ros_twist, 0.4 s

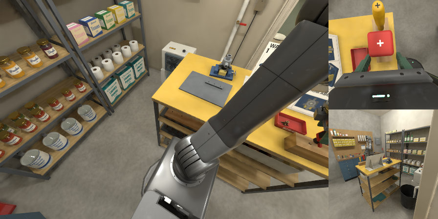R 380 -408 1064, -2 -41 -91, -100 4 0, 75. Base. Head 29 54. Camera -105 33 1518, 51 28 -81, 48 -88 0

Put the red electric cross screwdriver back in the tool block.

twist: {linear: {x: 0.005, y: 0.158, z: 0.097}, angular: {x: 0.00, y: 0.00, z: 0.00}}
gripper: {position: 0.075}
cmd_vel: {linear: {x: 0.000, y: 0.000}, angular: {z: 0.000}}
head: {pan: 0.00, tilt: 0.00}
